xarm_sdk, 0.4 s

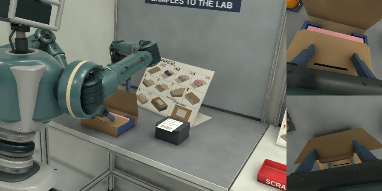R 558 -96 166, 7 -1 -100, -20 -98 0, 91. L 444 -73 67, 76 -15 -63, -20 -98 0, 95. Base. Camera -746 -703 665, 88 33 -34, 36 -93 6
right.set_servo_cartesian([557.9, -95.8, 166.4, -179.9, -4.3, -11.8])
right.set_gripper_position(702)
left.set_servo_cartesian([443.8, -73.3, 66.6, 179.8, -50.7, -11.4])
left.set_gripper_position(734)
base.move(0.0, 0.0, 0.0)

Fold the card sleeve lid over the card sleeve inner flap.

right.set_servo_cartesian([533.0, -86.8, 135.1, -179.9, -0.7, -11.8])
right.set_gripper_position(731)
left.set_servo_cartesian([442.6, -72.4, 60.8, 179.4, -49.6, -10.9])
base.move(0.1, -0.2, 0.0)
